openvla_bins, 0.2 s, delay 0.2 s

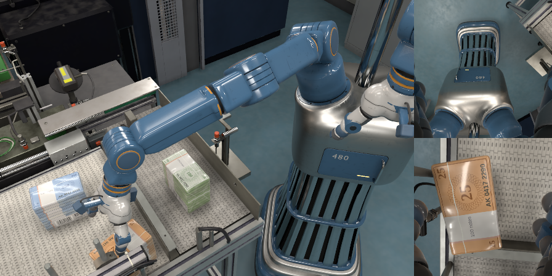R -221 201 852, -26 82 51, -56 -56 61, 102, tips 0 -63 116, 16 62 117, -15 62 118. L 304 -2 652, 2 68 73, -98 -14 16, 115, tips 0 72 116, 15 -71 117, -15 -71 117. Camera 1776, -2 -68 -73

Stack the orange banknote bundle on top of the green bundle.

132 139 132 130 128 128 226 128 128 128 128 128 128 128 128 128 128 128 128 128 128 128 255 128 128 128 128 128 128 128 128 128
